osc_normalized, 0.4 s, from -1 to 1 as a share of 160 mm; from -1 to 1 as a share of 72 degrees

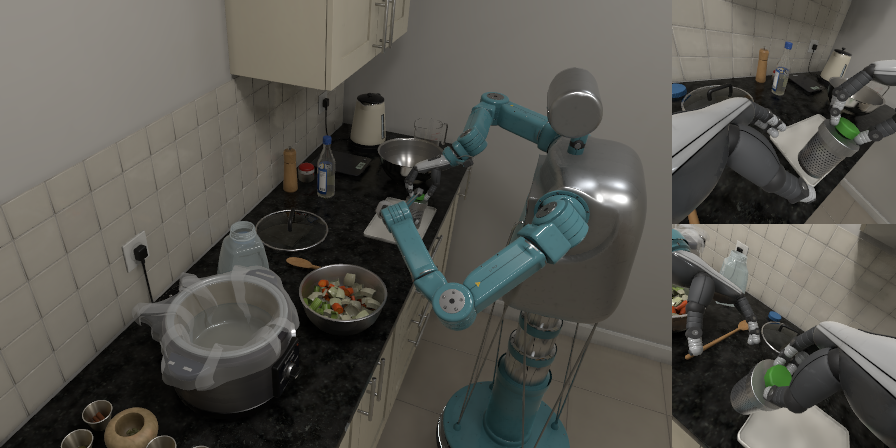R 436 -35 1118, 10 29 -95, 98 15 15, 28, tips 16 25 124, 23 67 125, 4 68 125. L 458 65 1091, -32 -73 -60, -94 34 8, 84, tips 15 2 125, 21 -97 126, 4 -98 125. Base. Camera 137 1398 1947, 31 -78 -55, -92 -39 3

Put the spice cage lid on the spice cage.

[-0.091, 0.048, 0.105, 0.026, -0.114, 0.262, 0.75, 0.000, 0.000, 0.000, 0.001, -0.006, -0.006, 0.000, 0.000, 0.000, -0.060, -0.150, -0.002, -0.154, 0.043, -0.047, -0.83, 0.000, 0.000, 0.000, 0.000, 0.000, 0.000, 0.000, 0.000, 0.000, 0.000, 0.000, 0.000]
